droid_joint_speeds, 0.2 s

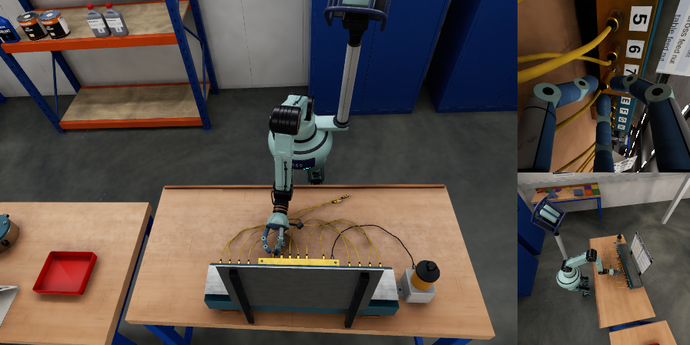R joints 11 43 123 -2 -70 31, 596 -114 55, 96 -15 -24, 13 -51 85, 18, tips 0 -17 147, 14 9 146, -15 8 147. Torso joints 280. Base. Camera 1204 -18 1310, -62 -11 -78, -6 99 -10

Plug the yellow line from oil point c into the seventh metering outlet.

[-0.02, 0.04, 0.00, 0.02, -0.04, -0.01, 0.92, 0.000, 0.030, 0.000, -0.021, -0.011, 0.000, 0.024, -0.010, 0.000, 0.000, 0.000, 0.000, 0.00]
